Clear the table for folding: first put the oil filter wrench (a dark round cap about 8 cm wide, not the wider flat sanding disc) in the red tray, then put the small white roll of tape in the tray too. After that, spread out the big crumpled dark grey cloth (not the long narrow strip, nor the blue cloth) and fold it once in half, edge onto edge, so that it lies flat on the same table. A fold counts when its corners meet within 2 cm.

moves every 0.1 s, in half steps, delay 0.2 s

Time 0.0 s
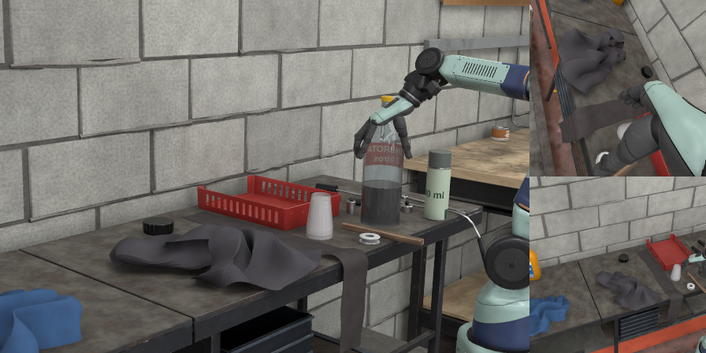C512 R574587729500600500400500492096t515488623i521606624m504606625r487607622l472604602e668541666

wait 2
Ri501500500r500489501l500498501
Ri502500500m501500500r500458494l502476507
Ri502500500m502500500r502437467l506446496
Rm502500500r503450448l507439468
Rl505462455
Rl501489465
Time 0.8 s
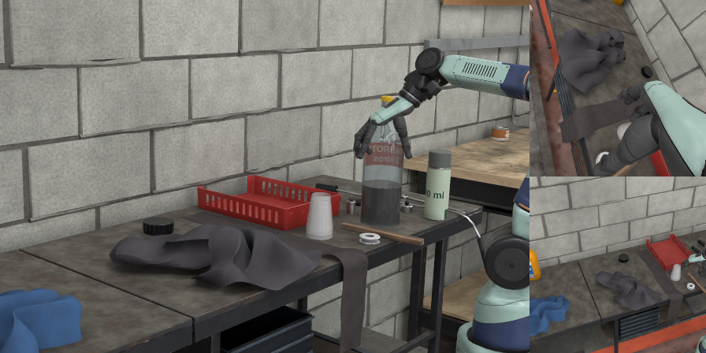C512 R574587729500600500400500492096t515488623i523605624m505606625r488550602l476562605e668541666

Rl500500486
Rr500500495l501500495
R477502505497506501500l501501496
R445506512495516502500r500501497l500501497
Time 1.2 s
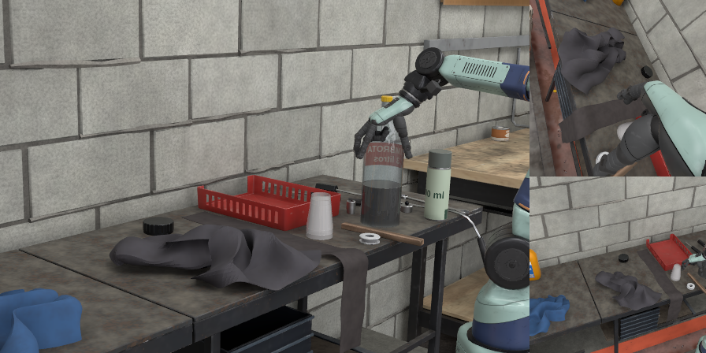C512 R574586729500600500400500492096t515488623i523606624m506606625r490540570l478538563e668541666

R403512523490526503500
R373516529489534502500
R355518533486538504500
R348518533485540505500
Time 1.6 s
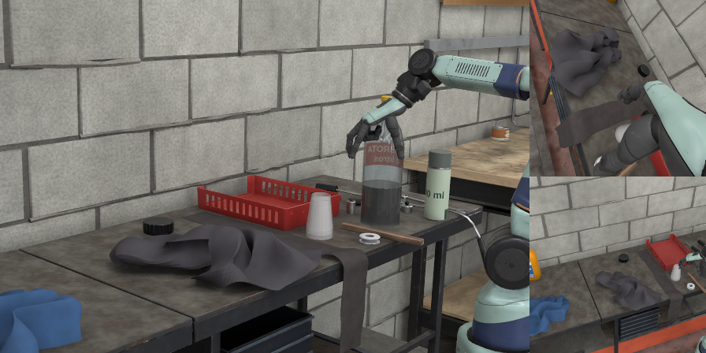C512 R565587731499600497400499501096t515488623i523606624m506606625r490540566l479539559e658538669

R344518534485542505500
R344518534487542506500
R343518536487542506500
R344518534487542506500
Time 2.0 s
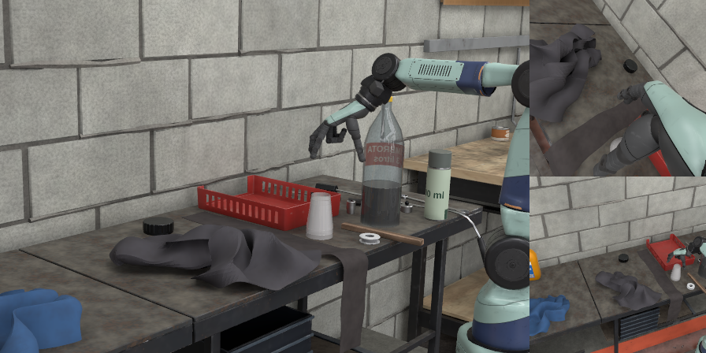C512 R544590736496599490402498520096t515488623i523606624m506606625r490541566l479539559e644536674

R343520536487542506500
R345520536487544506500
R348526540485544507500
R349530542485542507500
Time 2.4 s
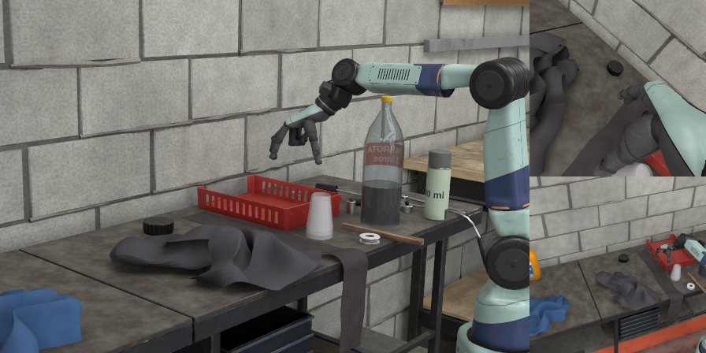C512 R519593741491598484409499542096t515488623i523606624m506606625r490541566l479539559e623538679

R354536546486540510500
R357542551486536514500
R364550556485534518500
R366556561484534522500
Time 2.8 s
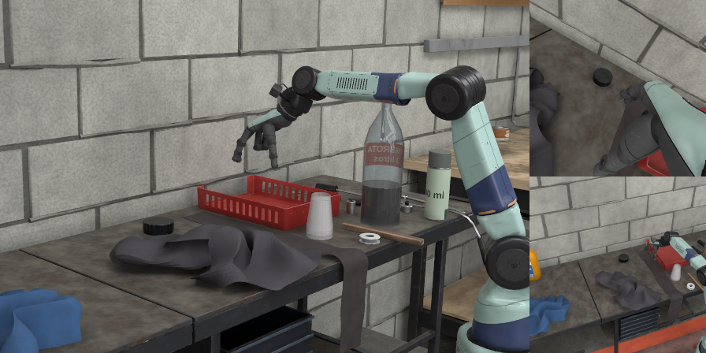C512 R491598748482596478423500564096t515488623i523606624m506606625r490541566l479539559e596547685

R369562564484532522500
R372564569486532523500
R373566570486532523500
R373568570486532523500
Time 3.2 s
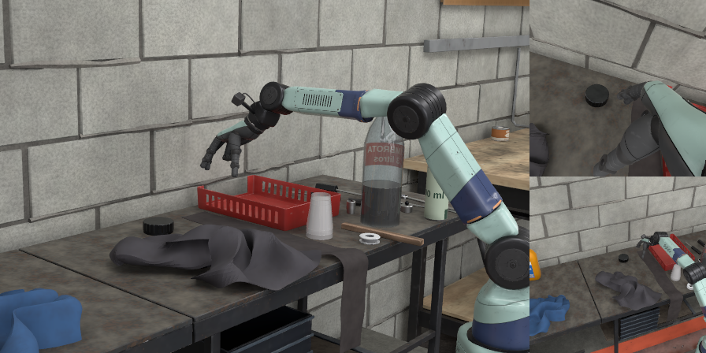C512 R469606758468591475436499577096t515488623i523606624m506606625r490541566l479539559e579561693

R382570564484532522500
R395574556486530521500
R420576542490522518500
R448582528
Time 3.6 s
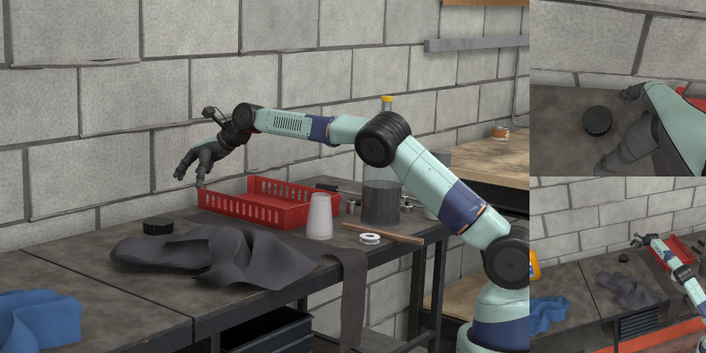C512 R449617769454585474450500587096t515488623i523606624m506606625r490541566l479539559e564581703

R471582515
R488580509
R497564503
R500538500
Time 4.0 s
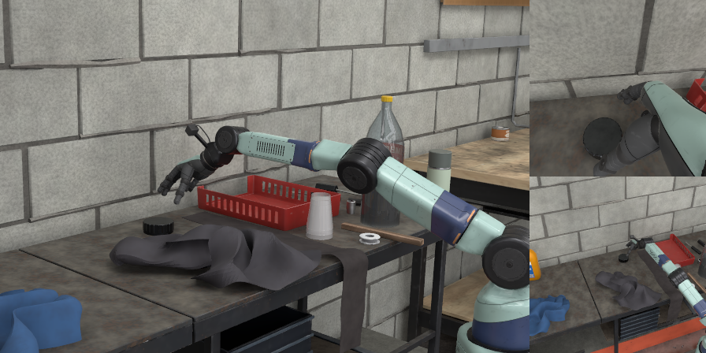C512 R440628773447581475457500590096t515488623i523606624m506606625r490541566l479539559e560590707

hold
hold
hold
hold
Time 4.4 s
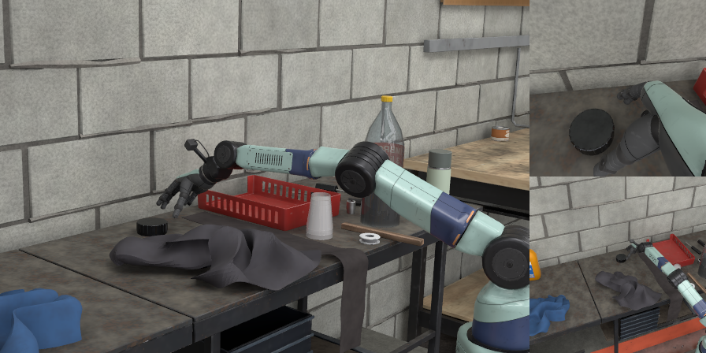C512 R440636773447581475457500590096t515488623i523606624m506606625r490541566l479539559e559592707

R481502489496504505500
R461506478494506511500
R443510469492508516500
R438510465491508518500
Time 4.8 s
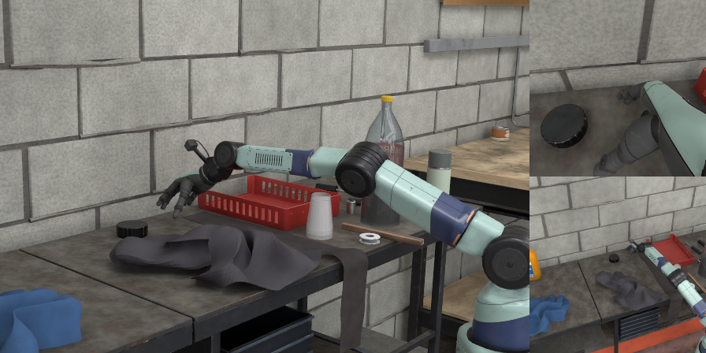C512 R439636773446580475458500591096t515488623i523606624m506606625r490541566l479539559e559593706

R443512469491506518500
R452518474493506514500
R469530485
R484540492498502506500
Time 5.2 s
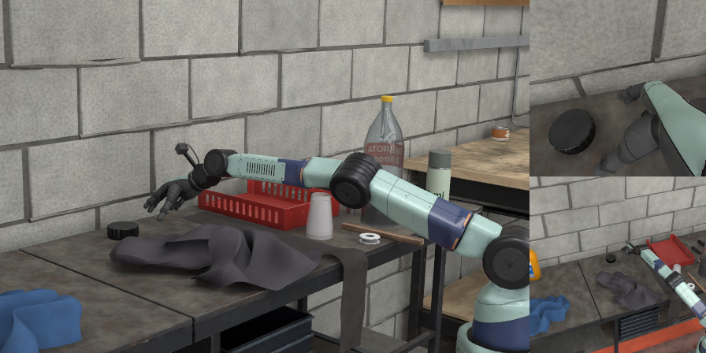C512 R430637768438574474461500592096t515488623i523606624m506606625r490541566l479539559e556599706

R494544498
R500544500
R500532500
hold
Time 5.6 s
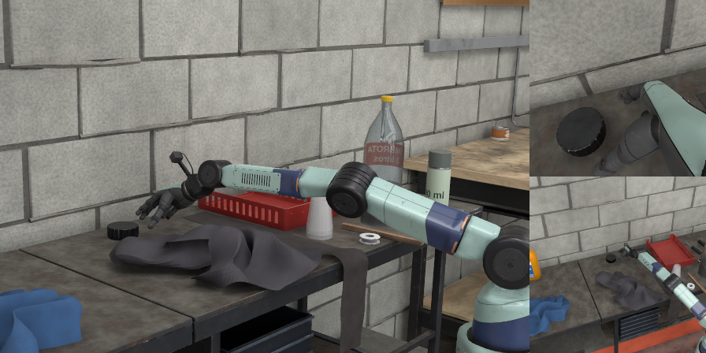C512 R426643766435571473463501593096t515488623i523606624m506606625r490541566l479539559e554604706

hold
hold
hold
R500474500
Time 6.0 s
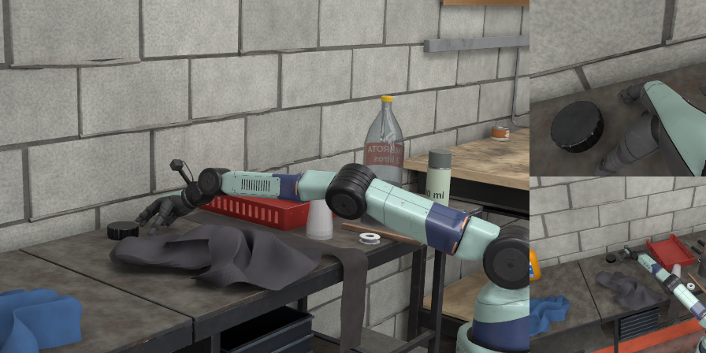C512 R426647766435571473463500593096t515488623i523606624m506606625r490541566l479539559e554605706

R499452497499500502500
R488444492499504508500
R474458482498508516500
R459478471497512527500
R449492465497514533500
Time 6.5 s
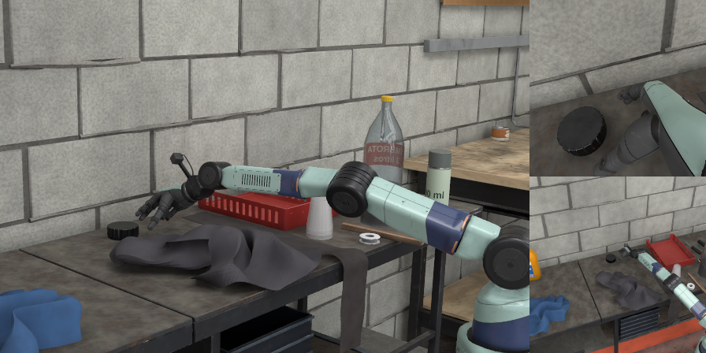C512 R425640766433569474464500593096t515488623i523606624m506606625r490541566l479539559e554603705

R449506463496516535500
R456514469496514530500
R470526477496510522500
R483538488
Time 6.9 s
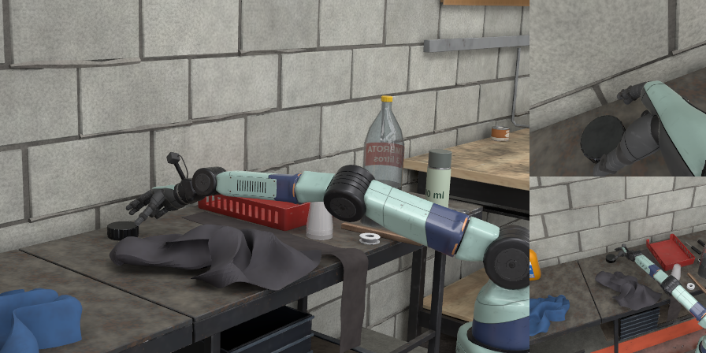C512 R417638761420557478471496596096t515488623i523606624m506606625r490541566l479539559e551607699

R494544494
R498546499
R500532500
R500518500
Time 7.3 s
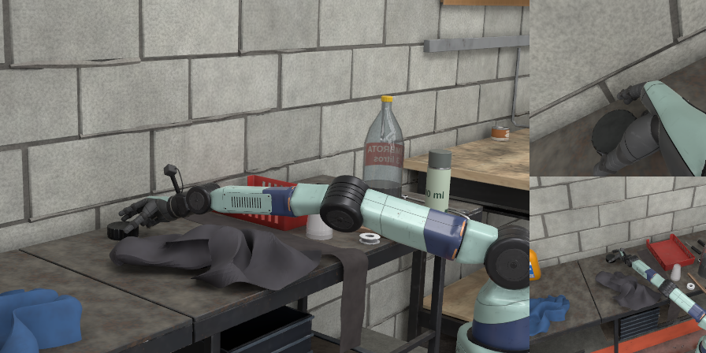C512 R414643759416550480475495597096t515488623i523606624m506606625r490541566l479539559e550610698

hold
hold
hold
Rt500511501i500485501m500488500
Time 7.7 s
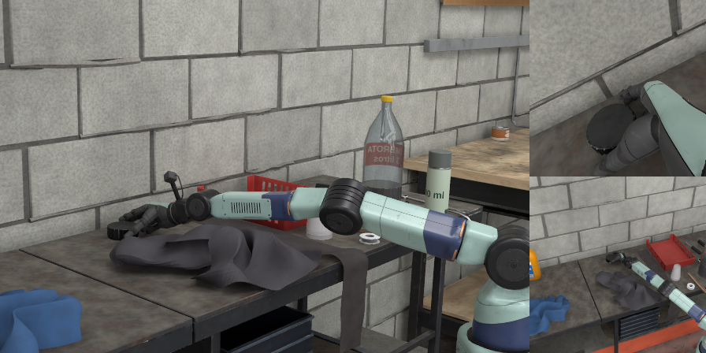C512 R414646759416551481475495597096t515488623i523606624m506606625r490541566l479539559e550612698

hold
Rt500514501i501488500m500488500
Rt500512500i501503500m500488500
Rt500508501i500497500m500498500r500500499
Rt501521501i499486501m500492500r500500497l500501498
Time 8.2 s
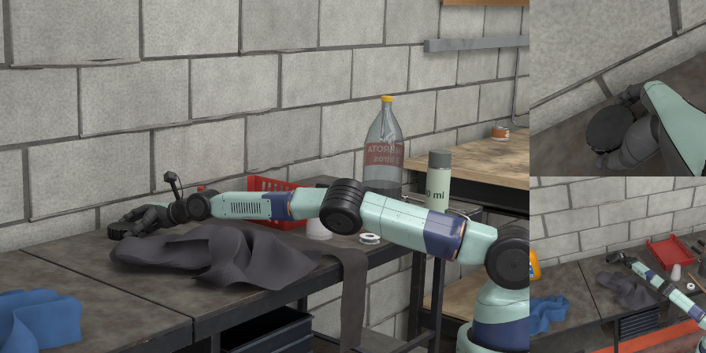C512 R414646759416551481475495597079t515499624i524592625m506593625r490541566l479539559e550612698

Rt502537498i499479500m500483498l500500497
Rt503541495i499478499m500481497r500500497l500500497
Rt502542494i499477499m500480497r500500497l500500498
Rr500500497l500500498
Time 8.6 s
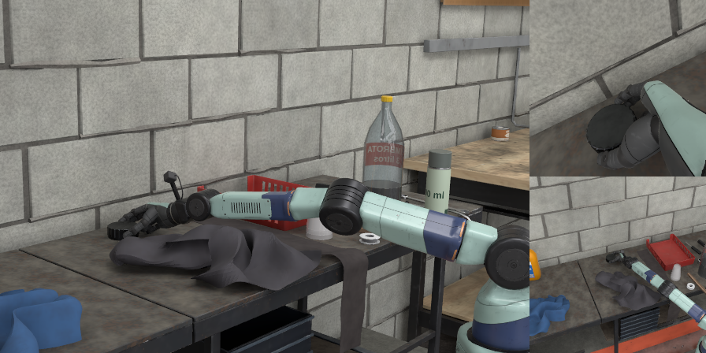C512 R414646759416551481475495597075t515502625i524592625m506591626r490541564l479540557e550612698

Rr500500497l500501498
Rr500500497l500500498
hold
Rr499501497l500500498
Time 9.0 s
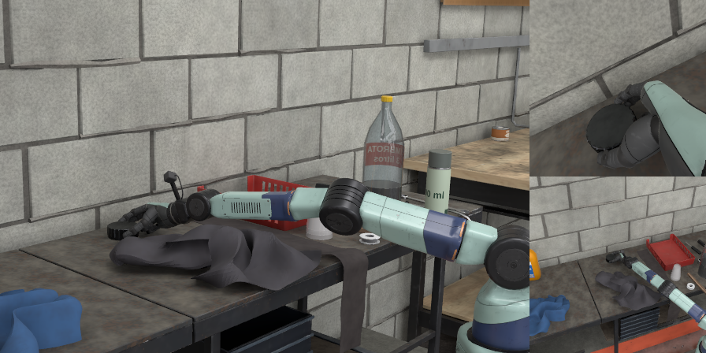C512 R414646759416551481474495597074t515502625i524592625m507591625r491540561l480540555e550612698

R498502499
R500474500
R502442501r500501499l499501499
R509412505
R520400516500502500500
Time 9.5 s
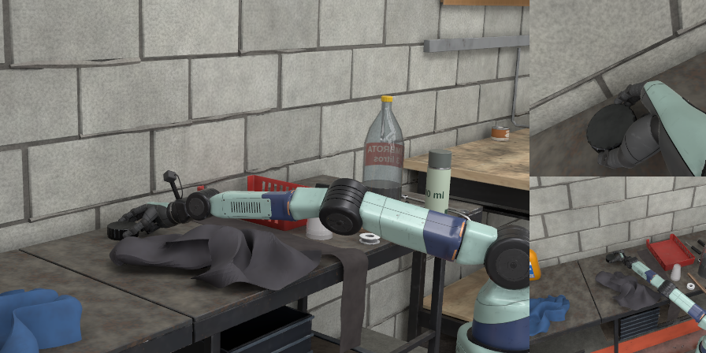C512 R414644759416551480475495597074t514502625i524592625m507591625r490541557l479540552e550611698

R549412536501506496500t505541494m499480497r500501499l500501500e521422488
R576428556501510492500
R601444574501512490500
R615454583502512488500
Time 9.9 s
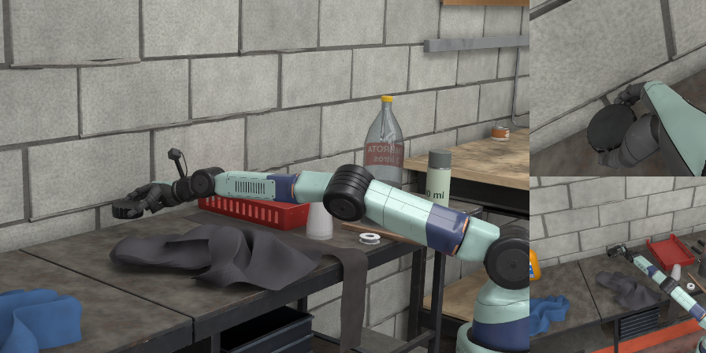C512 R418631762416551482476495597074t514502625i524592625m506591625r490542556l478542551e552603698

R622460588503512486500
R623464590503514486500
R622468594503514486500
R621470596503514486500
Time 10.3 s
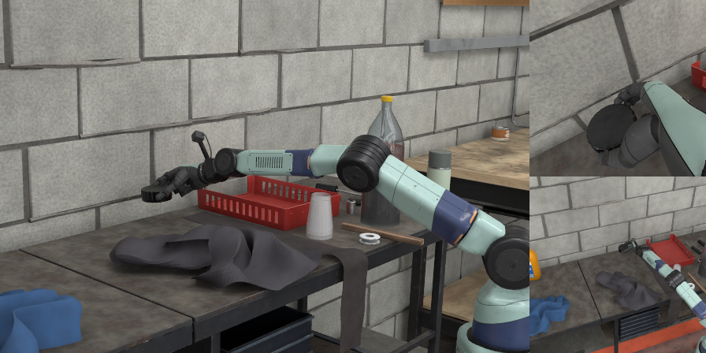C512 R439622777419558489484495599074t515502625i524592625m506591625r490542556l478542551e561583697

R617476601500516487500
R614480604500516487500
R610488609500518489500
R607492612501518490500
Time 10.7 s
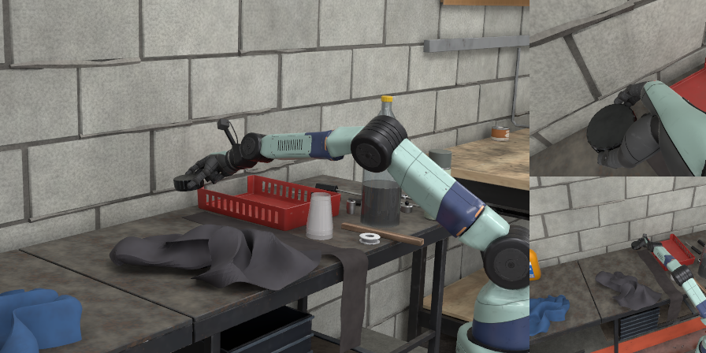C512 R456619791422563495491496599074t515502625i524592625m506591625r490542556l478542551e567575700

R605496618501520492500
R602498619501520492500
R600504620498520493500
R595508614500520494500
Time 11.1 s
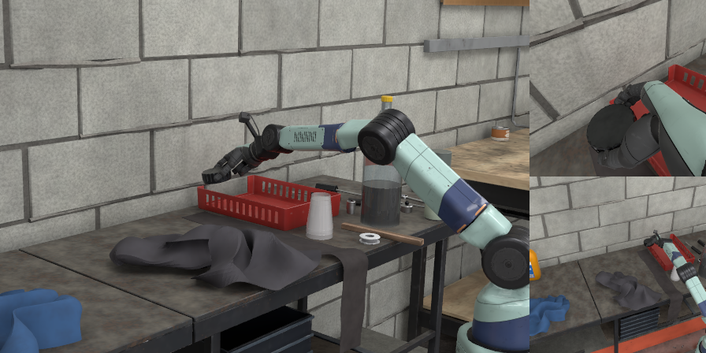C512 R475618812426567505502495600074t515502625i524592625m506591625r490542556l478542551e572572707

R582522599500518494500
R564540576500514494500
R541562551
R524578530
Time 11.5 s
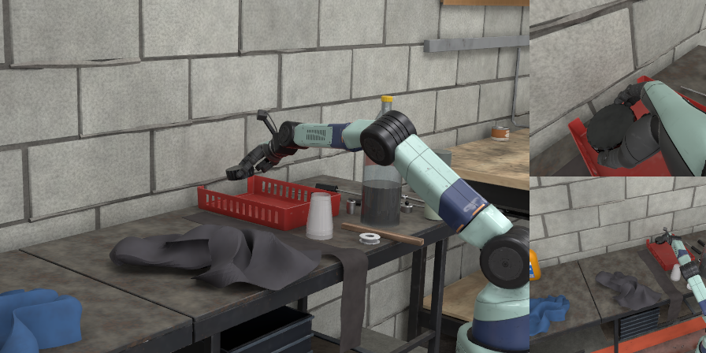C512 R488620827429569511511496599074t515502625i524592625m506591625r490542556l478542551e574574713

R512592515t505541494i498477499
R504598506
R502584501
R501566498
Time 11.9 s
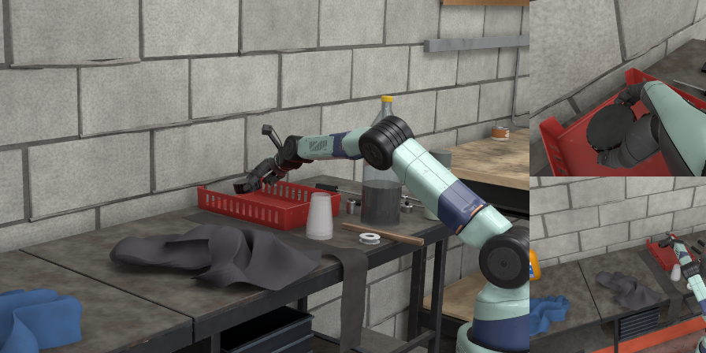C512 R492633833430570512513496599074t516502625i524592625m506591625r490542556l478542551e574578718

R501550498
R500538500
R500526500
Rt501541494
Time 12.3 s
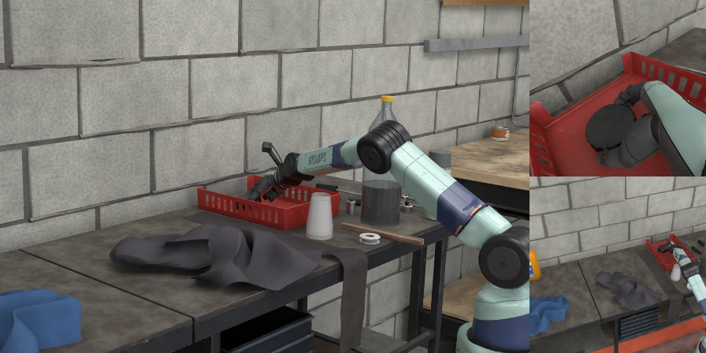C512 R492643833430570513513495599074t517502625i524592625m506591626r490542556l478542551e573581720

hold
hold
Rt499541494
hold
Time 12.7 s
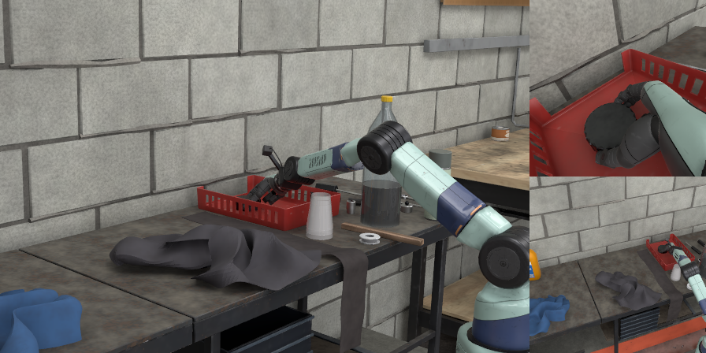C512 R492645833430570513513495599074t518502625i524592625m506591626r490542556l478542551e573581721

Rt500521499i499488500m500490499
Rt501500500i500500501m500499500
Rt501498500i500502500m500502500
Rt500496500i500504500m500504500
Rt499492500i500506500m500510500r500499502l500499501
